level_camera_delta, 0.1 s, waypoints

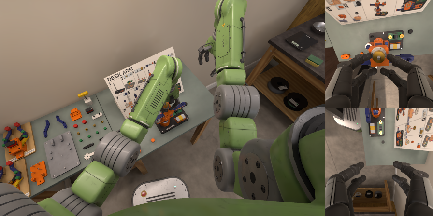R 217 533 518, 1 100 0, -50 0 86, 66, tips 19 -41 146, 18 41 147, -18 41 146, -18 -41 146. L 21 646 371, 1 100 -1, 91 0 40, 33, tips 18 25 146, 18 -24 147, -18 -11 142, -18 11 142. Base. Camera 871, 0 87 49, 100 0 0

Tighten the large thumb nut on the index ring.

R500500501500500500501t499500500i500500500m500500500r500500500 L504501503500464500501t500500500i500501500m500491502r500509502 B500500500
